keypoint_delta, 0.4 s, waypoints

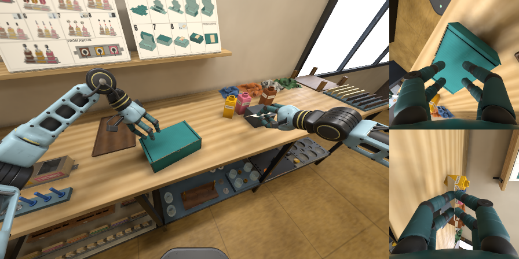R 281 319 427, -35 47 81, -19 -88 43, 0, tips 18 -4 131, 19 7 131, -19 6 131, -19 -6 130. L -169 349 352, 40 92 0, -83 37 41, 30, tips 19 22 131, 19 -24 131, -19 -24 131, -19 23 131. Base. Head 0 43. Camera 495, 0 68 73, 100 0 0

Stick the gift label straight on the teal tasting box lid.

R381496488493508490491509491t500511495i500483491m500484491r500513493 L503492520482500500455521501t500492500i500508500m500508500r500491500 B500500500
